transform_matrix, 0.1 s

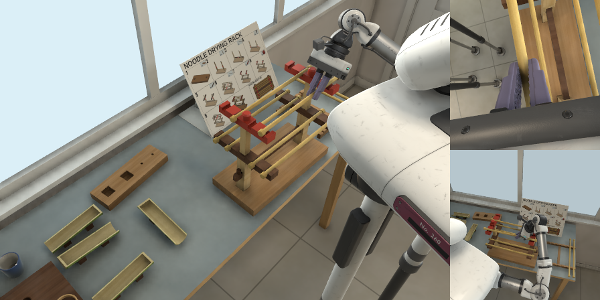R 559 -61 350, -17 54 -82, 96 29 0, 11. Base. Camera -159 610 1100, 61 -32 -72, -47 -88 0
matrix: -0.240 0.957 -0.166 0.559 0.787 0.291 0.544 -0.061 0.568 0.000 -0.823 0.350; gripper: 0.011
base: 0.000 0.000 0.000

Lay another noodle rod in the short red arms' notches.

matrix: -0.240 0.956 -0.166 0.563 0.787 0.292 0.543 -0.060 0.568 0.000 -0.823 0.339; gripper: 0.000
